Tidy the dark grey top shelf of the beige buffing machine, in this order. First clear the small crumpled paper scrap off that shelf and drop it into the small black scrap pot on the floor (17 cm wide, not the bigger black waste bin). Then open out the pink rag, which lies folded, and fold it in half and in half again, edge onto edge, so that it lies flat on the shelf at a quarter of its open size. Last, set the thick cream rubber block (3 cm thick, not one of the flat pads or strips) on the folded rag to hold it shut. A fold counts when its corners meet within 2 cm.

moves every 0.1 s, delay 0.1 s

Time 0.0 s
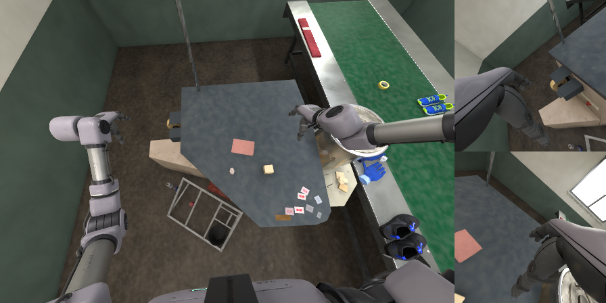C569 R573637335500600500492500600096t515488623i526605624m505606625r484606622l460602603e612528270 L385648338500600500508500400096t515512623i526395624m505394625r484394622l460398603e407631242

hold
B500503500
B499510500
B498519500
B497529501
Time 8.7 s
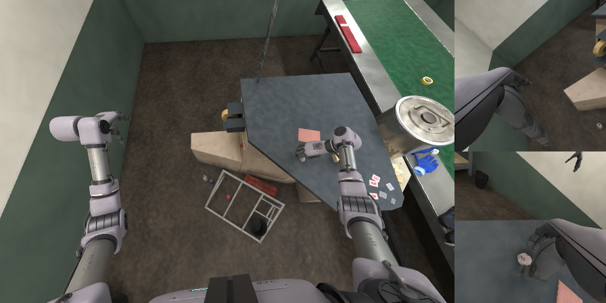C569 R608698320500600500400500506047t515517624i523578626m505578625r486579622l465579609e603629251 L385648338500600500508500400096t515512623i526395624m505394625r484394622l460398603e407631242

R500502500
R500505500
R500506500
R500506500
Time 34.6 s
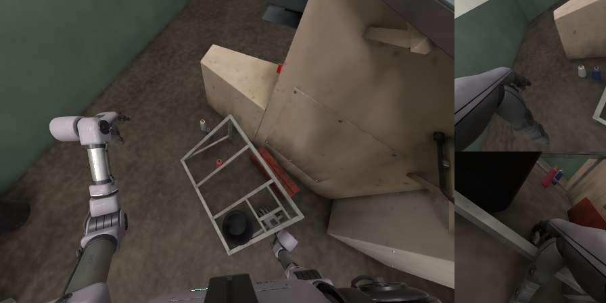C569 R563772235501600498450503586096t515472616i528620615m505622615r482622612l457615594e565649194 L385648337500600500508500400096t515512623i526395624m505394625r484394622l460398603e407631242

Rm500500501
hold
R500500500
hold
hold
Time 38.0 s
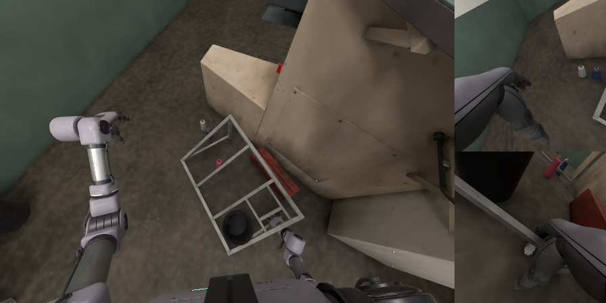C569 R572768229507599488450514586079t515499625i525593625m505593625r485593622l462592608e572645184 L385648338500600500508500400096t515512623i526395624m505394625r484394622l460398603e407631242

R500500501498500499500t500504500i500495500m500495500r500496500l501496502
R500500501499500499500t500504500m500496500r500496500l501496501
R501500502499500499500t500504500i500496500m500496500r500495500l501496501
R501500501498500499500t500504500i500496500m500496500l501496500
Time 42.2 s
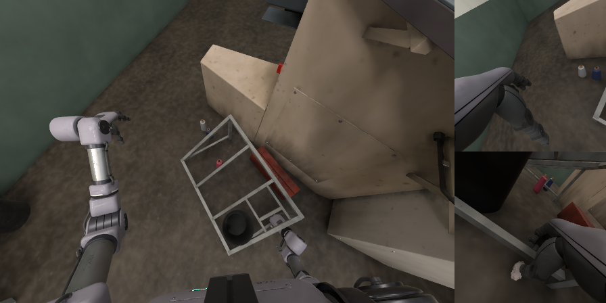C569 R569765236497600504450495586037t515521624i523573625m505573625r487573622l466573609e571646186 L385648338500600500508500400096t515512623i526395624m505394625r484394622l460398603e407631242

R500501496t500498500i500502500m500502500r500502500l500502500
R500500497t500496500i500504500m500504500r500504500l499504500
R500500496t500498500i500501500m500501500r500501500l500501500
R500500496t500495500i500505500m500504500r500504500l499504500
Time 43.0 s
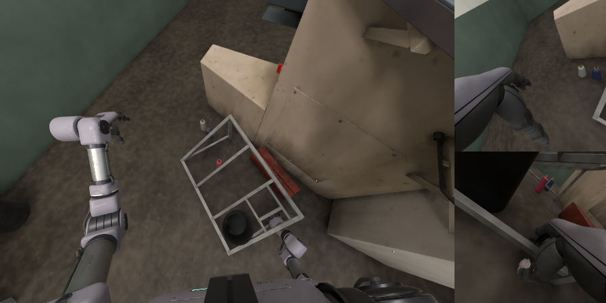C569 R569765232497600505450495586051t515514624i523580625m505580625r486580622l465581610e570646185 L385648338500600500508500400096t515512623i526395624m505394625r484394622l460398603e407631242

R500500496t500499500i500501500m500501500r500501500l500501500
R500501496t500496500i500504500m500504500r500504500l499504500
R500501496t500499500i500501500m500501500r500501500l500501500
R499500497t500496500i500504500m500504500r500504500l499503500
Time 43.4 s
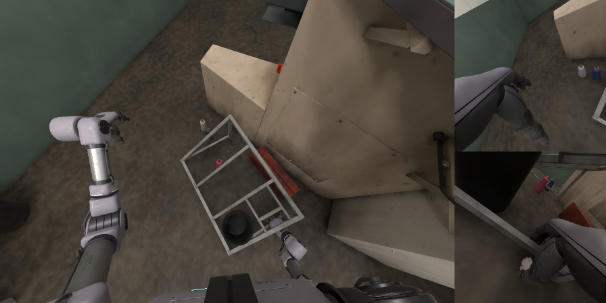C569 R569765230497600504450495586057t515511624i524583625m505583625r486583622l464584610e570645185 L385648338500600500508500400096t515512623i526395624m505394625r484394622l460398603e407631242

R500500496t500499500i500501500m500501500r500501500l500499500
R500501496t500496500i500504500m500504500r500504500l499503500
R500501496t500499500i500501500m500501500r500501500l500501500
R499500496t500496500i500504500m500504500r500504500
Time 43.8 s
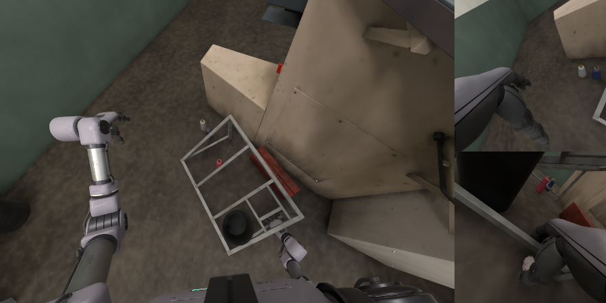C569 R569766229497600504450495586063t515508624i524586625m505586625r486586622l464586610e570645184 L385648338500600500508500400096t515512623i526395624m505394625r484394622l460398603e407631242

R500500496t500493500i501506500m500506500r499506500l499505498
Rt500490500i501509500m500510500r499509500l498508497
Ri501508500r499508500
hold
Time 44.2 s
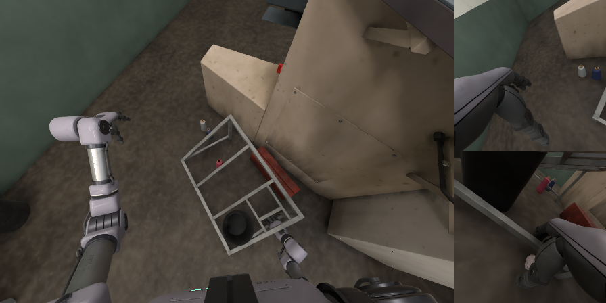C569 R569766227497600504450495586077t515501624i525593625m505593625r485593622l463592608e570645184 L385648338500600500508500400096t515512623i526395624m505394625r484394622l460398603e407631242

hold
R499499502t501503500i500498500m500498500r500498500
R499499503501500500500t501506500i500495500m500495500r500496500l501497501
R500498503t500506500m500495500r500496500
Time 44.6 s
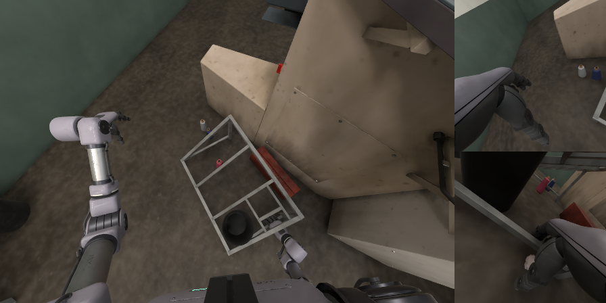C569 R569766228497600505450495586085t515497624i525597625m505597625r485597622l462595607e570645183 L385648338500600500508500400096t515512623i526395624m505394625r484394622l460398603e407631242

R500497503t500506500i500495500m500495500r500495500l501496501
R500497503t500504500i500495500m500495500r500495500l501495502
R501497503501500500500t500505500i500495500m500495500r500495500l501494502
R501497503t500504500i500495500m500495500r500495500l501494501
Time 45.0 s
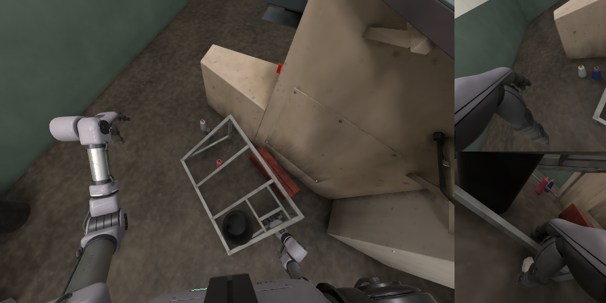C569 R569765229497600505450494586071t515504624i524591625m505590625r485591622l463591608e570645183 L385648338500600500508500400096t515512623i526395624m505394625r484394622l460398603e407631242

R500498503i500499500m500499500r501494500l501495500
R500499504t500508500i500496500m500498500r501494500l501496500
R500499504501500501500t500503500m500497500r500499500l500499500
R500499504t500505500i500495500m500495500r500497500l501497500
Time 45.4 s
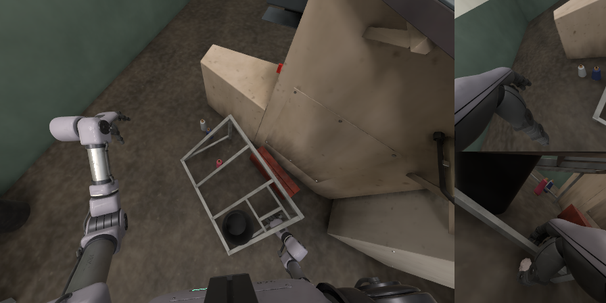C569 R569764231497600506450493586063t515509624i524587625m505587625r486584622l464584609e570645182 L385648338500600500508500400096t515512623i526395624m505394625r484394622l460398603e407631242

R500500503t500504500i500495500m500495500r500495500l501495500
R500501502i500495500m500495500
R501501502501500500500t500504500i500495500m500495500r500495500l501495500
R501500503t500504500i500495500m500495500r500495500l501496500
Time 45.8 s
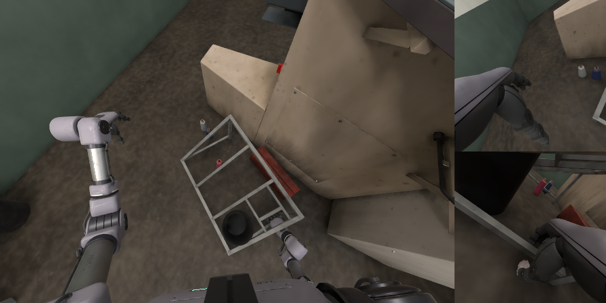C569 R569764232496600507450492586051t515515624i524580625m505581625r486580622l465579609e571645183 L385648338500600500508500400096t515512623i526395624m505394625r484394622l460398603e407631242

R501500503501500501500i500495500m500495500r500495500l501495500
R501500503t500504500i500495500m500495500r500495500l501496500
R501500503t500503500i500495500m500495500r500495500l501496500
Rt500504500i500495500m500495500r500495500l501496500
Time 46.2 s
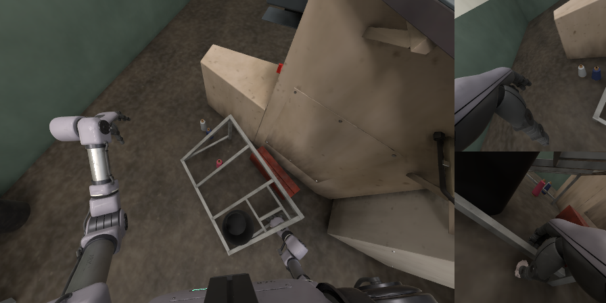C569 R569764233495600508450490586041t515519624i523574625m505575625r487574622l466573609e571645184 L385648338500600500508500400096t515512623i526395624m505394625r484394622l460398603e407631242

R500500502501500500500t500503500i500495500m500495500r500495500l501495500
R500501502t500504500i500495500m500495500r500495500l501496500
R501501502t500505500i500495500m500495500r500495500l501496500
R501501502501500501500i500495500m500495500r500495500l501496500
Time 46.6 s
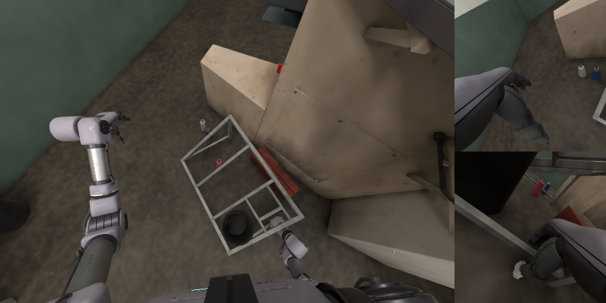C569 R569764234495599509450490586031t515523624i522568625m505569625r487568622l468568609e571646185 L385648338500600500508500400096t515512623i526395624m505394625r484394622l460398603e407631242

R501502502t500505500i500495500m500495500r500495500l501495500
R501502502i500495500m500495500r500496500l501496500
R501502502t500504500
Rt500504500
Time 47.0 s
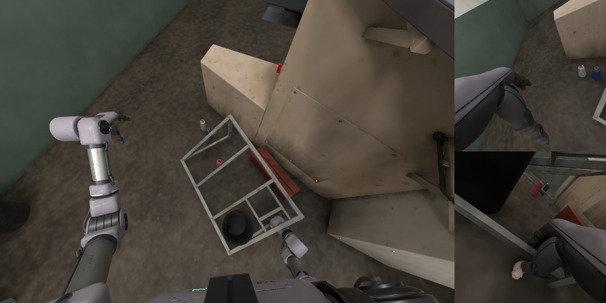C569 R570765235494599510450488586020t515528624i522562625m505563625r488562622l469563609e571646188 L385648338500600500508500400096t515512623i526395624m505394625r484394622l460398603e407631242

Rt500504500m500499500
Ri500498500m500499500
Rt500506498i500496499m500498499
Rt499500500i500500499m500499500
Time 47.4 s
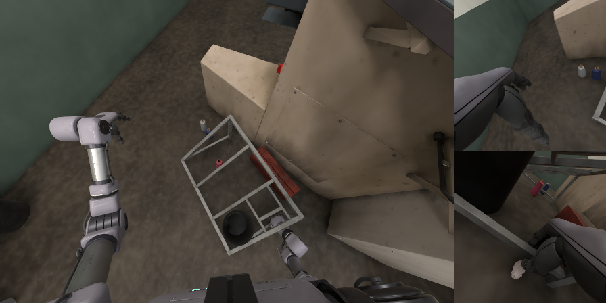C569 R570765235494599510450488586013t515532624i522560625m505560625r488561622l469562609e571647188 L385648338500600500508500400096t515512623i526395624m505394625r484394622l460398603e407631242

R500501500t499500500i500501500m500501500
R500502500501500501500
R500502501t500500501i500501501
R500502502
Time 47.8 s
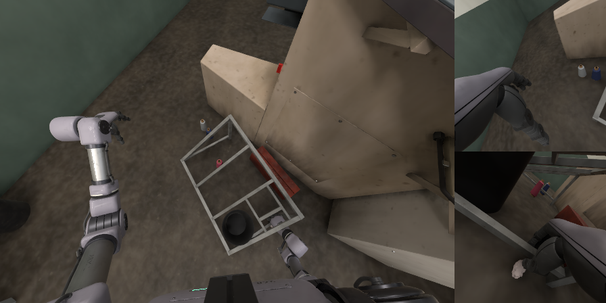C569 R570765235494599511450488586012t515533624i522560625m505560625r488561622l469562609e571647189 L385648338500600500508500400096t515512623i526395624m505394625r484394622l460398603e407631242

R500500499
R500499498
Rt500499500
hold
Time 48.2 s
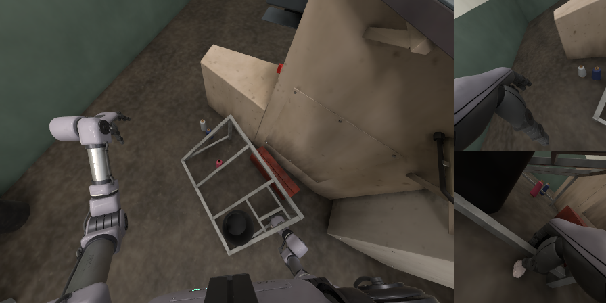C569 R570765235494599511450487586012t515534625i522560626m505561625r488561622l469562609e571647189 L385648338500600500508500400096t515512623i526395624m505394625r484394622l460398603e407631242

hold
hold
R500500499t500497500i500502500m500502500r500502500l500502500
R500500498m500501500r500501500l500501500
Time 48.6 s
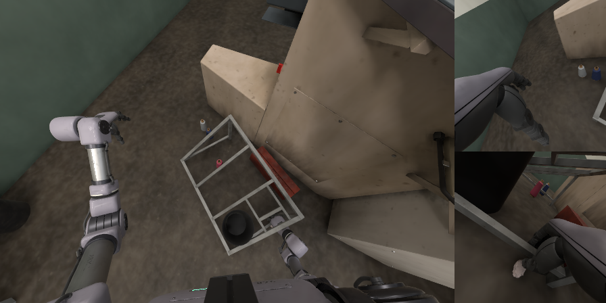C569 R570765235494599511450487586012t515533624i522560626m505561625r488561622l469562609e571647189 L385648338500600500508500400096t515512623i526395624m505394625r484394622l460398603e407631242

R500500497t500494500i500504500m500503500r500504500l499504500
R500500498t500497500i500501500m500501500r500501500l500501500
R500500498t500495500i500504500m500504500r500504500l499504500
R500500498t501500500i500501500m500501500r500501500l500501500
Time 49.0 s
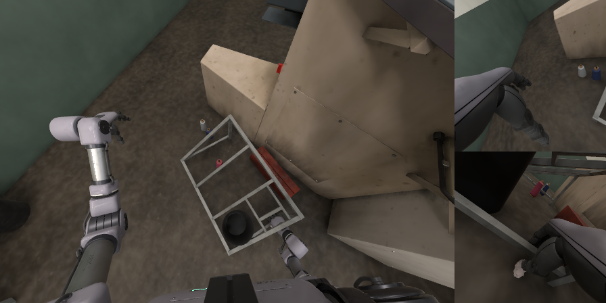C569 R570765234494599511450487586020t515529624i522563626m505563625r488564622l468565609e571647189 L385648338500600500508500400096t515512623i526395624m505394625r484394622l460398603e407631242

R500500497t500497500i500505500m500505500r500504500l499504500
R500500497t501500500i500501500m500501500r500501500l500501500
R500500497t500496500i500504500m500504500r500504500l499504500
R500500498t500499500i500501500m500501500r500501500l500501500
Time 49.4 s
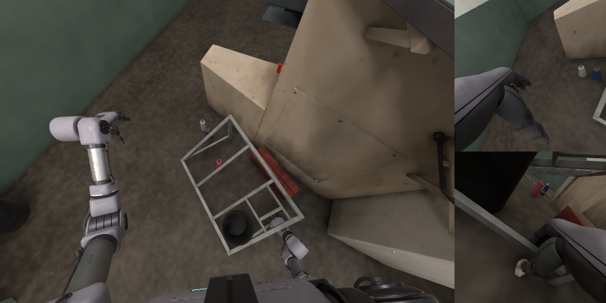C569 R570765233494599511450487586025t515527624i522567626m505567625r487567622l468568609e571647188 L385648338500600500508500400096t515512623i526395624m505394625r484394622l460398603e407631242

R500499498t500496500i500504500m500504500r500504500l499504500
R500499498t500499500i500501500m500501500r500501500l500501500
R500500497t500496500i500504500m500504500r500504500l499504500
R500500497t500499500i500501500m500501500r500501500l500501500
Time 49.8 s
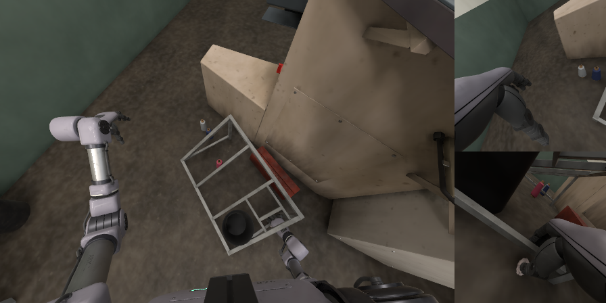C569 R570765232494599511450487586031t515524624i522570626m505570625r487570622l467571609e571646188 L385648338500600500508500400096t515512623i526395624m505394625r484394622l460398603e407631242

Rt500496500i500504500m500504500r500504500l499504500
R500499498t500494500i501506500m500506500r499506500l499506500
hold
hold
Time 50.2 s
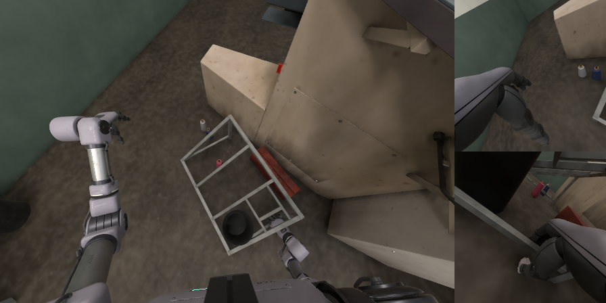C569 R570765231494599511450487586038t515520624i523573626m505574625r487574622l466575610e571646187 L385648338500600500508500400096t515512623i526395624m505394625r484394622l460398603e407631242

hold
hold
Rt500503500i500497500m500498500r500498500l500499500
R497500500498499499500i500499500m500499500r500496500l501496500
R495500500497499498500t500507499i500497499m500498499
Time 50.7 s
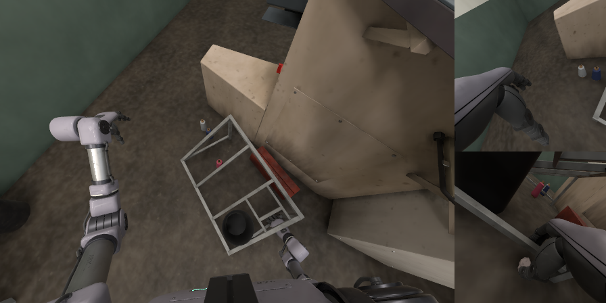C569 R570765231494599511450488586043t515518624i523576626m505576625r487577622l465578609e571646187 L385648338500600500508500400096t515512623i526395624m505394625r484394622l460398603e407631242

R494500499497500498500t500501500i500498500m500499500r500499500l500499500
R494500499497500498500t500501500i500498500r500498500l500498500
R494500500497500498500t500498500i500501500m500501500r500499500l500501500
R494501501496500498500t500502500i500497500m500497500r500497500l501497500
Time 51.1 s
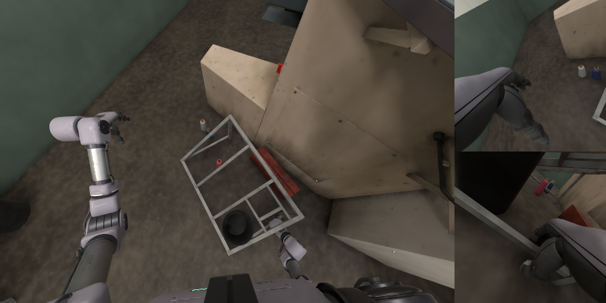C569 R568765231497600506449493586039t515521624i523574625m505575625r487574622l466575610e570645184 L385648338500600500508500400096t515512623i526395624m505394625r484394622l460398603e407631242

R494502501496500498500t500501500i500499500m500499500
R494503501497500498500t500507499i500496499m500498500
R495503501497500498500t500501500i500498500m500499500r500497500
R497504501496500498500t500503500i500496500m500496500l501497500
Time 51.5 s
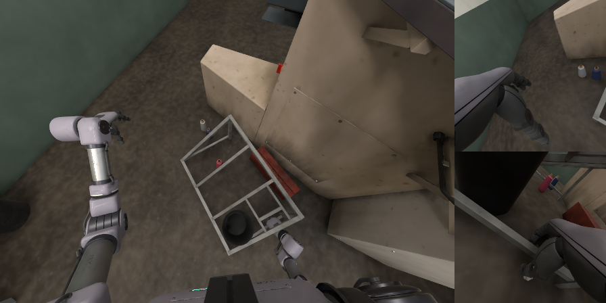C569 R565766231500600501449499586033t515524624i523571625m505574625r487571622l467572610e568645183 L385648338500600500508500400096t515512623i526395624m505394625r484394622l460398603e407631242

R498505502496500498500
R499505502497500498500t500502500i500497500m500496500r500498500l501496500
R499505502497500498500t500503500i500497500m500496500r500497500l501497500
R499505501496500498500t500501500i500499500m500500501r500495500l501496500
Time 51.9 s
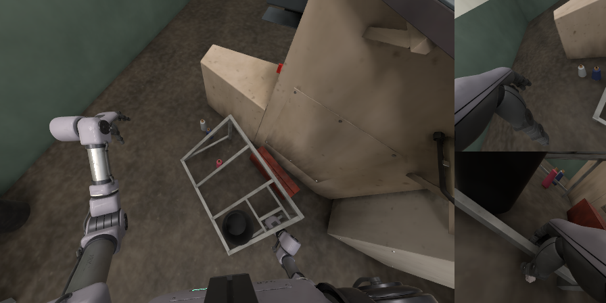C569 R564768231503600495449505586028t515526624i522568625m505569625r487568622l467569610e567646185 L385648338500600500508500400096t515512623i526395624m505394625r484394622l460398603e407631242

R500503500496500498500t500506499i500497499m500499500l501496500
R501501499497500498500t500501500i500498500m500498500
R502501497497500498500t500503501i500496501m500494500r500497500l501496500
R502501497497500498500t500502501i500497501r500496500l501496500
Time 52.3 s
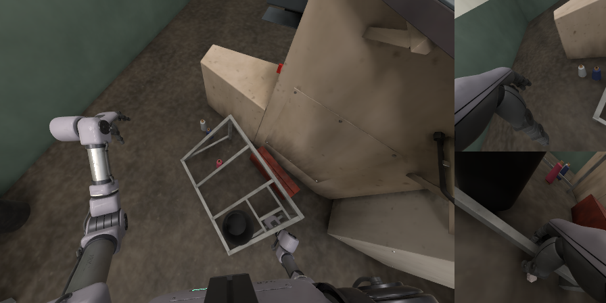C569 R565769231506599490450512586022t515529624i522565625m505567625r488564622l468564610e567646186 L385648338500600500508500400096t515512623i526395624m505394625r484394622l460398603e407631242

R502500498497500498500t500503500i500495500m500495500r500495500l501496500
R500500500500500500500t500505500i499493500m500494500r500495500l501496500
Rt500505500m500494500r501494500l501494500
Ri499494500m500494500r501494500l501494500
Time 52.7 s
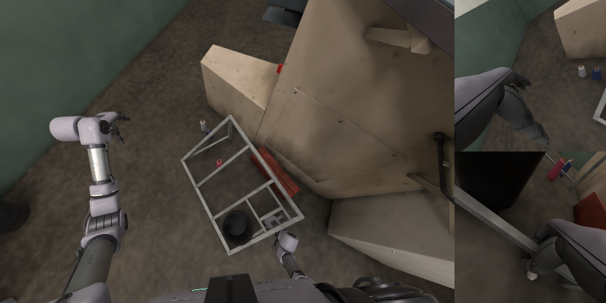C569 R565769231507599488450514585012t515533624i522559626m505560626r488558622l469559610e568646186 L385648338500600500508500400096t515512623i526395624m505394625r484394622l460398603e407631242

Rt500505500i499493500m500494500r501494500l501494500
Rt500505500i499494500m500494500
Rt500505500m500495500
Rt500505500i500497499
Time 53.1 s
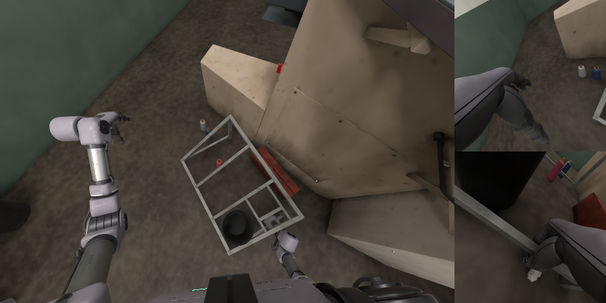C569 R565769231507599488450513585000t515538625i521552626m505553626r489552622l471553610e567646186 L385648338500600500508500400096t515512623i526395624m505394625r484394622l460398603e407631242

Rt500503499i500496499m500499499r500497499l501497500
R499500502503500502500t501508497i499493498m500499499r500495500l501496500
R498500504507500504500t501512495i499491497m500498498
R499500505509500505500t501514494i499491496m500497498
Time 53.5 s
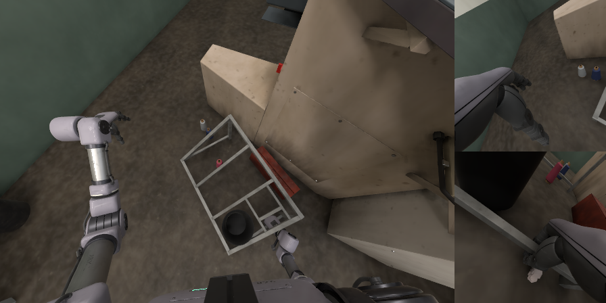C569 R565769231505600491449510586000t515540624i521550625m505551625r489548622l471550610e567646186 L385648337500600500508500400096t515512623i526395624m505394625r484394622l460398603e407631242

R500499506509500506500t502515495i499492497l500498499
R502499507508500505500l500498499
R504499508506500503500
R505499509504500502500
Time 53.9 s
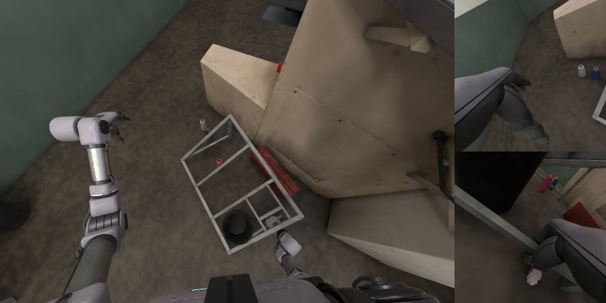C569 R565769233497600504449495586000t515540624i521549625m505549624r489547622l472549609e567648190 L385648337500600500508500400096t515512623i526395624m505394625r484394622l460398603e407631242

R506499509
R507499509
R506499508t501510497i500494498m500499500
R504499506t500503499i500498499l500499500
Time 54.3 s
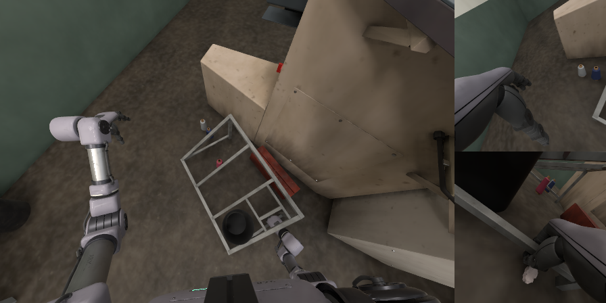C569 R567769234496600506449492586000t515540624i521549625m505549624r489547622l472549609e568648193 L385648337500600500508500400096t515512623i526395624m505394625r484394622l460398603e407631242

R503499505499501499500t500499500i500501500m500501500l500501500
R503500504r500501500
R503500502498500499500t500503500i500501501m500500499r500501500l500500499
R503500500t500503499m500501500l500501500
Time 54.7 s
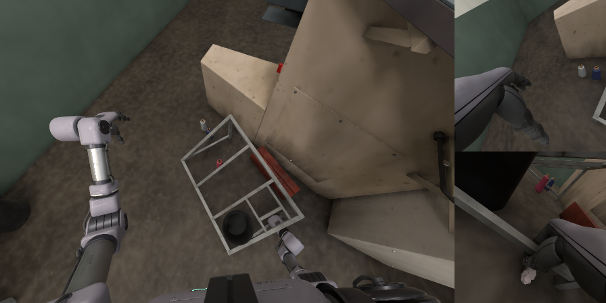C569 R568769235497600506450494586000t514536625i520548625m505550624r489547622l471549609e568648193 L385648337500600500508500400096t515512623i526395624m505394625r484394622l460398603e407631242

R503500499t500502499i500503501m500502500r500502500l500502500
R502500500499500500500t500497499i500505501m500506501r500505500l499505501
R501500500t501499499i500502500m500502500r500503500l499503500
R502500498499500499500t501496500i501508501m500504501r499506500l499505500
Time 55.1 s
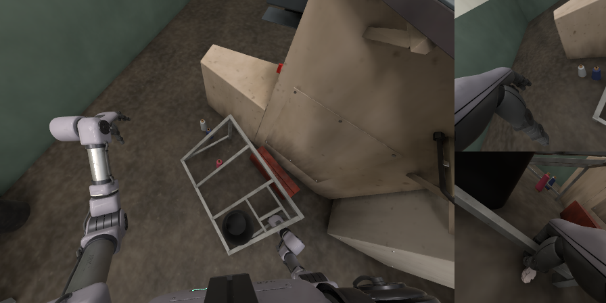C569 R569769235497600504450495586001t514537624i521552626m505553624r489550622l471552609e569648192 L385648338500600500508500400096t515512623i526395624m505394625r484394622l460398603e407631242

R502500498499500499500t500499501i500505500r499506500l499505500
R502500498t500495500i501507499m500506501r499508499l499505500
R502500499499500500500t500498500i500502499m500503501r500505500l499504500
R502500499499500499500t500495500i500505500m500506501r499506500l499506500
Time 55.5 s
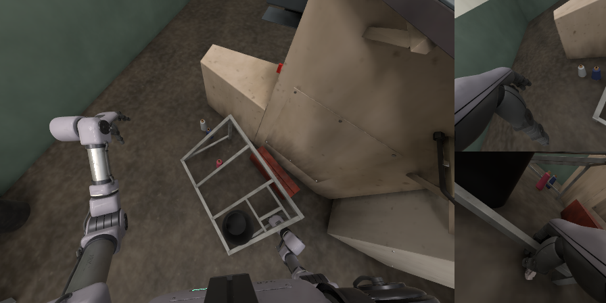C569 R570769234498600503450497586009t515534624i521558625m505557625r488557621l470558609e569648192 L385648337500600500508500400096t515512623i526395624m505394625r484394622l460398603e407631242

R502500500499500499500t500498500i500502500m500503500r500503500l499504500
R502500499t500495500i500505500m500505500r500505500l499506500
R502500499499500500500t500498500i500501500m500502500r500502500l500502500
R502500499499500499500t500495500i500505500m500504500r500504500l499504500
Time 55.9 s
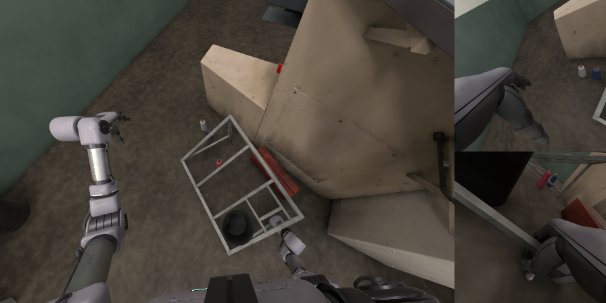C569 R571769233499600502449498586018t515530624i522562625m505562625r488563621l468564609e570648191 L385648338500600500508500400096t515512623i526395624m505394625r484394622l460398603e407631242

R502500499499500499500t500493500i501507500m500507500r499506500l499506500
Rt500490500i501510500m500510500r499510500l498509500
Rt500490500i501510500m500510500r499510500l498510500
Rt500494500
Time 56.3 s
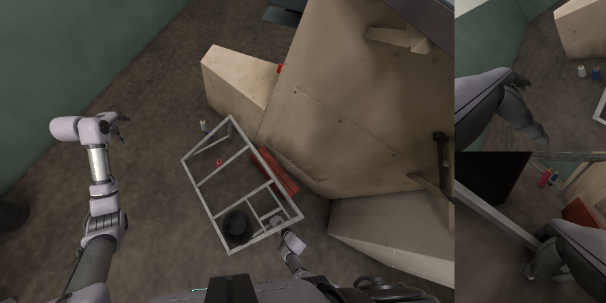C569 R571769233500600500449500586034t515521624i523571625m505570625r487571622l467571609e570647191 L385648338500600500508500400096t515512623i526395624m505394625r484394622l460398603e407631242

Rt500498500
hold
hold
R499487500502500501500m500501500r500501500
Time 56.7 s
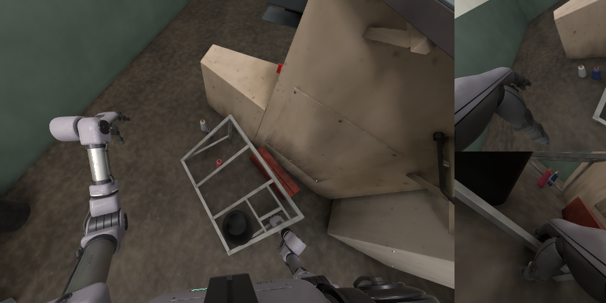C569 R571769233500600500449500586043t515518624i523575625m505575625r487575622l466576609e570647191 L385648338500600500508500400096t515512623i526395624m505394625r484394622l460398603e407631242

R499472499503500502500t500497500i500503500m500503500r500503500l499503500
R501465495504500503500m500503500
R503465491505500503500t500498500
R509474484504500503500
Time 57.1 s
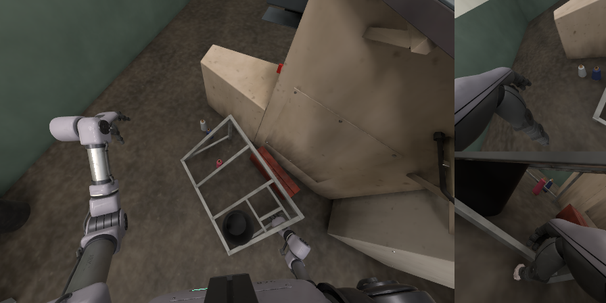C569 R571758232497600505449495586047t515516624i523578625m505578625r486578621l465579609e574642178 L385648337500600500508500400096t515512623i526395624m505394625r484394622l460398603e407631242

R514485476503500502500
R517492471
R518496471501501501500
R514499479500507502500
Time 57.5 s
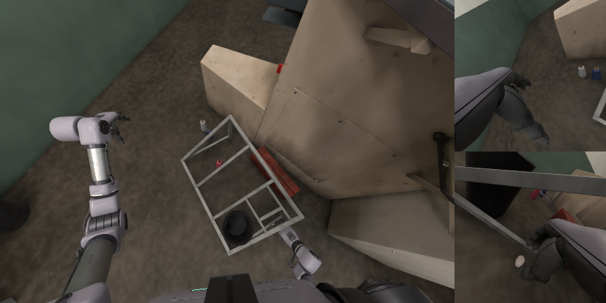C569 R577751222495600508450490586048t515515624i523578625m505578625r486578621l465579609e578636168 L385648338500600500508500400096t515512623i526395624m505394625r484394622l460398603e407631242

R509500488499514504500
R504501496499517504500
R502502499499518504500
R502502500498518504500
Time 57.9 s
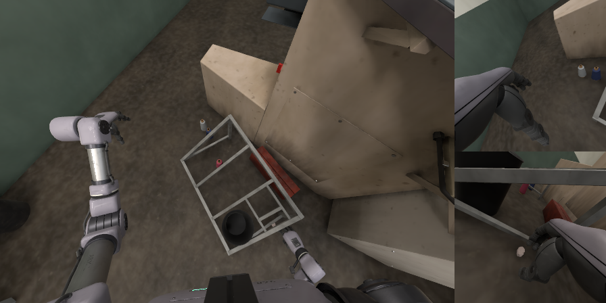C569 R581751217491599509468489594048t515515624i523578625m505578625r486578621l465579609e578634165 L385648338500600500508500400096t515512623i526395624m505394625r484394622l460398603e407631242

R502501499498518504500
R503501499498518504500
R502502500499519504500
R501503502499518504500
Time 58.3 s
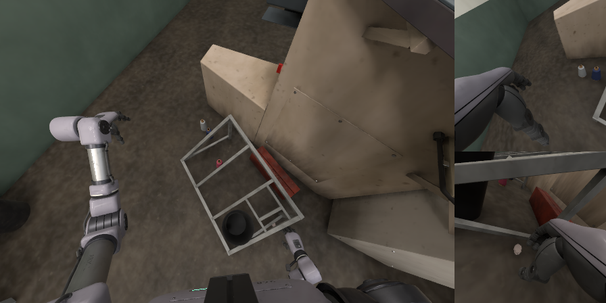C569 R582752217487599509496490599048t515515624i523578625m505578625r486578621l465579609e574634164 L385648337500600500508500400096t515512623i526395624m505394625r484394622l460398603e407631242

R500503503498518504500
R501503504499518504500
R502503503499518503500
R502503503500518503500
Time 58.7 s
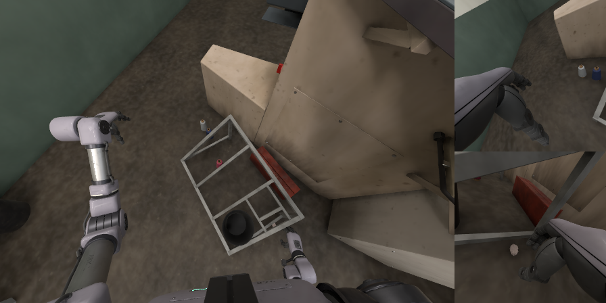C569 R582753218483598512524492597048t515515624i523578625m505578625r486578621l465579609e571634163 L385648338500600500508500400096t515512623i526395624m505394625r484394622l460398603e407631242

R500504503501518502500
R500505505501519502500
R499505505501518503500
R499505506501518503500
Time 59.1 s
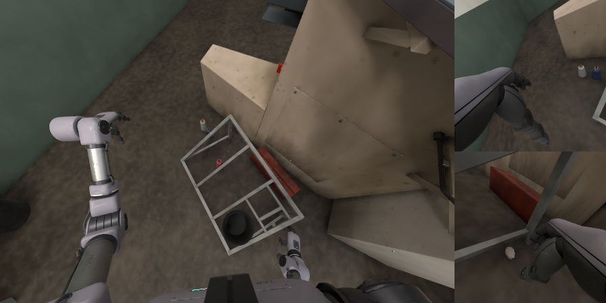C569 R582755220483597518550492587048t515515624i523578625m505578625r486578621l465579609e569634163 L385648337500600500508500400096t515512623i526395624m505394625r484394622l460398603e407631242

R500506505500519502500
R500506506500519503500
R499506506501519503500
R499505505501516502500
